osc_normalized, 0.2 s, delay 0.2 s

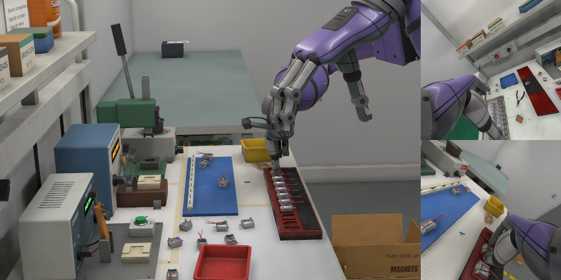R 273 -455 39, -8 -1 -100, -33 -94 4, 10, tips 15 29 125, 15 64 126, 7 45 63, -10 44 55. L 534 264 370, 0 0 -100, -100 0 0, 96, tips 15 12 123, 21 -106 124, 4 -106 125, -13 -107 122. Base. Camera 903 948 570, -30 -91 -28, -95 32 -3

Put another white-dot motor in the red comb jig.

[0.015, -0.027, 0.081, -0.001, -0.002, 0.041, 0.75, 0.000, 0.000, 0.000, 0.000, 0.000, 0.000, 0.000, -0.010, 0.038, 0.000, -0.016, 0.031, 0.000, 0.000, 0.000, 0.000, 0.000, 0.000, -1.00, 0.000, 0.000, 0.000, 0.000, 0.000, 0.000, 0.000, 0.000, 0.000, 0.000, 0.000, 0.000, 0.000, 0.000, 0.000]
